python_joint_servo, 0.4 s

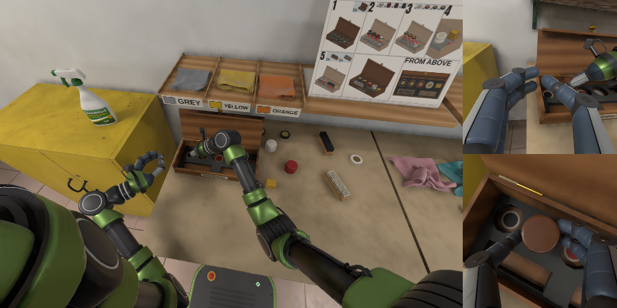R joints -35 27 85 39 -77 84, 596 211 862, 49 29 -82, 50 -86 0, 46, tips 0 -31 145, 12 32 147, -12 32 147. L joints 53 -13 123 90 -101 23, 467 348 966, 99 -14 -8, -14 -99 0, 4, tips 0 11 145, 12 -10 146, -12 -10 147. Torso joints 534. Base. Camera 106 12 1531, 59 8 -80, 14 -99 0
right.servo_j([-0.607, 0.464, 1.475, 0.673, -1.337, 1.472])
right.gripper.move(0.046)
right.move_thumb(0.000, -0.031, 0.145)
right.move_index(0.012, 0.032, 0.147)
right.move_middle(-0.012, 0.032, 0.147)
left.servo_j([0.917, -0.226, 2.153, 1.574, -1.769, 0.402])
left.gripper.move(0.004)
left.move_thumb(0.000, 0.011, 0.145)
left.move_index(0.012, -0.010, 0.146)
left.move_middle(-0.012, -0.010, 0.147)
torso.move(0.534)
base.move(0.000, 0.000, 0.000)

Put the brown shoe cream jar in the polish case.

right.servo_j([-0.610, 0.464, 1.462, 0.673, -1.325, 1.465])
right.gripper.move(0.032)
right.move_thumb(0.000, -0.018, 0.143)
right.move_index(0.012, 0.021, 0.145)
right.move_middle(-0.012, 0.020, 0.145)
left.move_middle(-0.012, -0.010, 0.146)
